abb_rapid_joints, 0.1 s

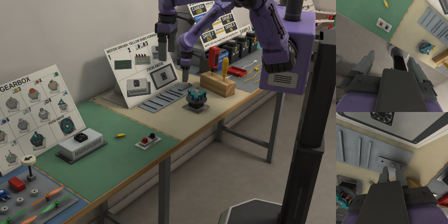R joints 111 30 33 89 -49 -56 44, 538 -236 58, 0 0 -100, 17 -99 0, 22. L joints 164 26 19 101 -5 -87 48, 481 251 374, 0 0 -100, 0 -100 0, 94. Torso joints 843. Base. Camera 31 1603 895, 27 -83 -48, -95 -32 2
T_ROB_R: MoveAbsJ [111.4,29.8,33.5,88.5,-48.6,-56.1,43.9], vmax, fine, tool0;
T_ROB_R: g_MoveTo 22.2;
T_ROB_L: MoveAbsJ [163.5,25.6,18.9,100.6,-5.1,-86.9,47.9], vmax, fine, tool0;
T_ROB_L: g_MoveTo 94.0;
Set_torso [843.4];
Set_base [0.0,0.0,0.0];

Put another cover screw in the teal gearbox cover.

T_ROB_R: MoveAbsJ [110.8,29.6,33.5,88.0,-48.7,-55.8,43.7], vmax, fine, tool0;
